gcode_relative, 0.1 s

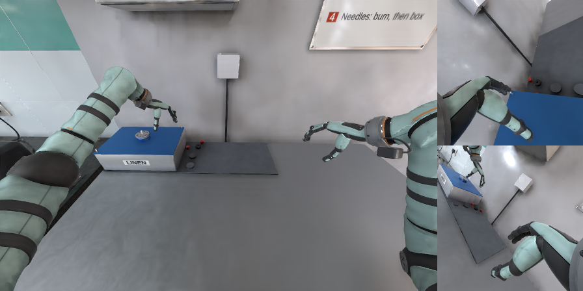R 515 -269 187, 20 26 -94, 86 41 30, 62, tips 13 2 105, 18 77 105, 3 77 105. L 696 229 159, -1 0 -100, -79 61 0, 81, tips 12 8 104, 18 -85 105, 4 -87 106. Base. Head 1 27. Camera 180 2 447, 79 2 -61, 2 -100 0

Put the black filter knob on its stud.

T1 G91 G1 X0.0 Y0.0 Z0.0 A0.0 B0.0 C0.0 S62.1
T2 G91 G1 X4.0 Y-16.2 Z-0.4 A0.1 B0.1 C-1.7 S80.6
T2 M100 (thumb) 0.1 1.3 0.4
T2 M100 (middle) 0.0 -1.2 0.8
